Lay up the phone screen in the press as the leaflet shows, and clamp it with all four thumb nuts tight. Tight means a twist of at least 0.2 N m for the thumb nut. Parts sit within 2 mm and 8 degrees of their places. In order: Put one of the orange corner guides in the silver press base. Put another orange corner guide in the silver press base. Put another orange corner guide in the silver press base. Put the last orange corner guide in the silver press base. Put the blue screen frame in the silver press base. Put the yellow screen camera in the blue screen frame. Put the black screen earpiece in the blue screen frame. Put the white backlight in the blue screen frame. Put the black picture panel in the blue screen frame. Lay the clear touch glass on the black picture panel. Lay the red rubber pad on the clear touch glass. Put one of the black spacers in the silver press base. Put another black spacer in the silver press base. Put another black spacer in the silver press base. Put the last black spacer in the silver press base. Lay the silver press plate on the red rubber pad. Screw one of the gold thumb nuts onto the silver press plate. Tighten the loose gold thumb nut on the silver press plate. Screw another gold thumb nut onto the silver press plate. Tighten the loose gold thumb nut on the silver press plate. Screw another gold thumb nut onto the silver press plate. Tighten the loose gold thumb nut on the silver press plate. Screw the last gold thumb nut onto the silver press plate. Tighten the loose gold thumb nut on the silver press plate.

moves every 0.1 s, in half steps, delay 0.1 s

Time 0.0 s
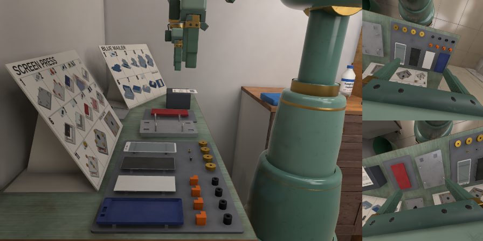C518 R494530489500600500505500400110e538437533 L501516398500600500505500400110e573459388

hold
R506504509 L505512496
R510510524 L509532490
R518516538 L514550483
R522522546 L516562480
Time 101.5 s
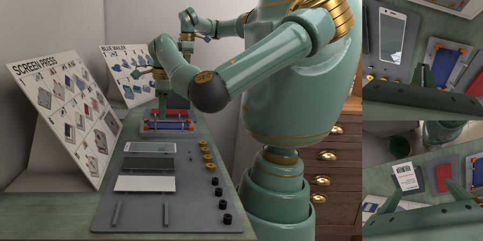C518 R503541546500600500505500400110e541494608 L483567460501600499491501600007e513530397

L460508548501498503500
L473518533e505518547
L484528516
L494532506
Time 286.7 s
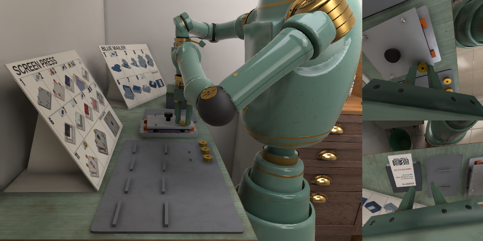C518 R498546546500600501518501402040e538498606 L501573465500600500589500454026e519538398

hold
hold
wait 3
L502500501500494500500
L503502499500472500500
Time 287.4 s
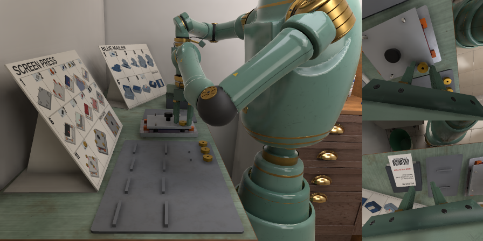C518 R498546546500600501518501402040e538498606 L501573465500600500589500454036e519538398

L501500498500444500500
L499498497500418500500e491484492
L500498500500400500500e491484492
L500500500500392500500e487480491
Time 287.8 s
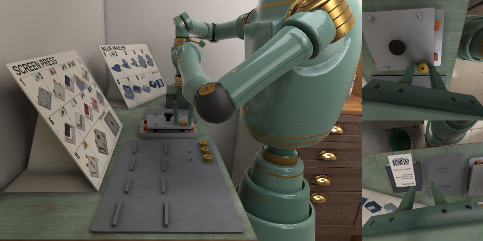C518 R498546546500600501518501402040e538498606 L501573465500600500600500491036e517536397

L500500500500392500500e485478490
L500500500500392500500e487478491
L501498498500392500500e488480492
L501498498500390500500e490480493
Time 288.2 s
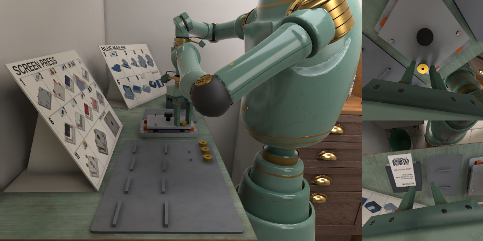C518 R498546546500600501518501402040e538498606 L501573465501600500574500567036e514532395

L500500500500392500500e489480495
L499500502500392500500e488480497
L502500501500392500500e489480498
L502498501500392500500e489480498
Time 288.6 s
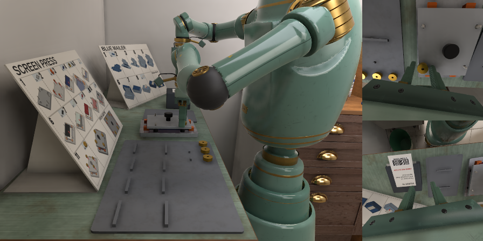C518 R498546546500600501518501402040e538498606 L501574465500600500501500600036e512527394

L503498499500390500500e489480498
L501498498500392500500e489480498
L500498500500392500500e491480499
L503498499500390500500e491480499
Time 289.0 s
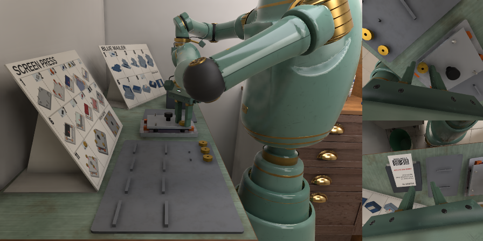C518 R498546546500600501518501402040e538498606 L501573465500600500428499569036e510523393

L503498499500392500500e491482499
L501500498501392498500e491482499
L500500500501390498500e493482500
L500500500500390500500e493482500
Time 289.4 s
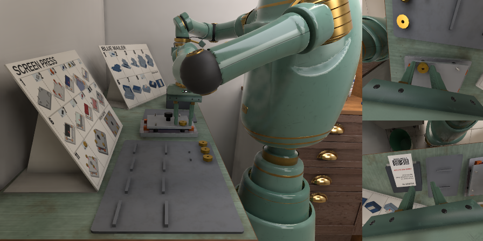C518 R498546546500600501518500402040e538498606 L502573465500600500400500493036e508519393

L500498500500392500500e493482500
L500498500500392500500e493482500
L500500500500392500500e494482501
L501500498500392500500e493482500
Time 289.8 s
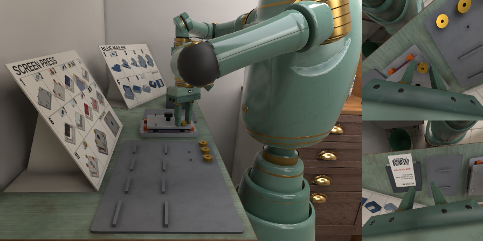C518 R498546546500600501518501402040e538498606 L501573465500600500438500422036e506515393

L501498498500392500500e494482498
L500498500501390498500
L500498500500394500500
L502500501500410500500
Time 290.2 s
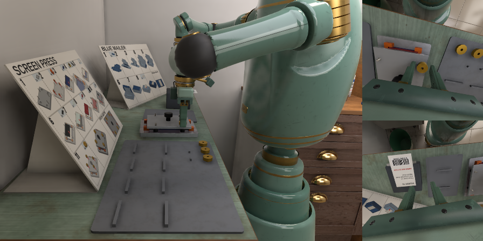C518 R498546546500600501518501402040e538498606 L501573465500600500515500401036e505511393

L502498501500430500500
L500498500500462500500
L500500500500488500500
hold
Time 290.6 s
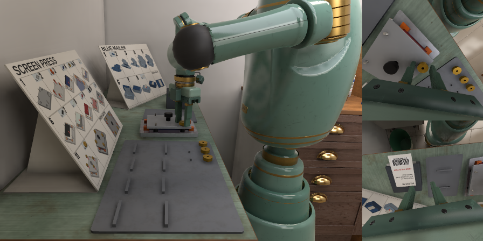C518 R498546546500600501518500402040e538498606 L501573465500600499562499422036e504507393

L502500501500500500497
hold
L501498498500500500497
hold
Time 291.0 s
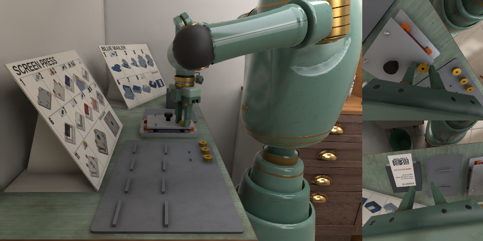C518 R498546546500600501518500402040e538498606 L501573465500600499563499423033e504507394

L500498500502502501497
hold
L501500498500500500497
hold
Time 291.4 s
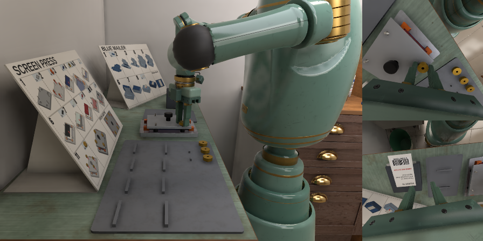C518 R498546546500600501518500402040e538498606 L501573465500600500563500422028e504507393

L500500500
L500500500500500500497
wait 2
L500500500500524500500e503510499
L500498500500550500500e504514498
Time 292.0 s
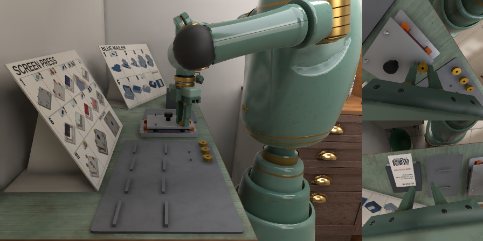C518 R498546546500600501518501402040e538498606 L501573465500600500563500422026e504507393

L501498498500574500500e506516499
L501498498500594500500
L501498498500602500500
L501498498500602500500
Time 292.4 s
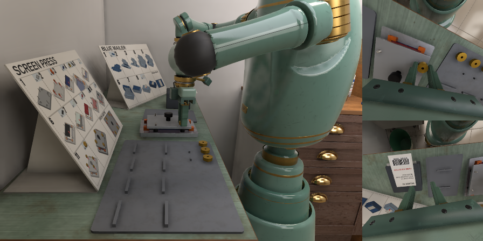C518 R498546546500600501518500402040e538498606 L501573465500600500514500401026e505511393

L501500498500602500500e507520500
L501500498500602500500e508522498
L501500498500602500500e507520500
L499498497500602500500e506518499
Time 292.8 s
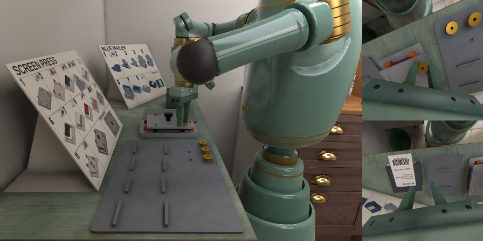C518 R498546546500600501518500402040e538498606 L501573465500600500441500419026e506515393

L499498497500602500500e507516500
L499498497500602500500e507516500
L498498499500604500500
L498498499500602500500
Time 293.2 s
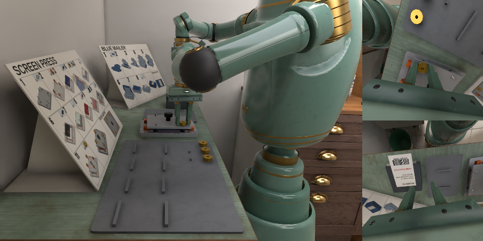C518 R498546546500600501518500402040e538498606 L501573465500600500401500483026e508519393

L500498500501602503500
L500498500501602503500e509520501
L500498500500602500500e509522504
L500498500500602500500e509518504
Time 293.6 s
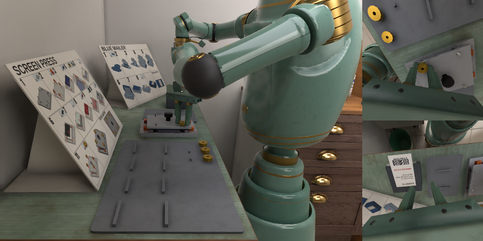C518 R498546546500600501518500402040e538498606 L501573465500600500418500557025e509522393

L502498501500602500500e509516504
L502498501500602500500e509518504
L502498501500602500500e508518503
L500498500502602501500e508518503
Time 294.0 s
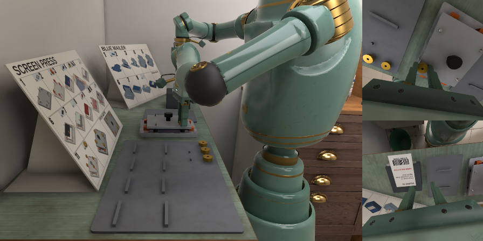C518 R498546546500600501518500402040e538498606 L501573465501600500482500598025e512526394

L501498498502604501500e511520502
L501498498500602500500e512520503
L501498498500602500500e513518506
L501498498500604500500e513518506
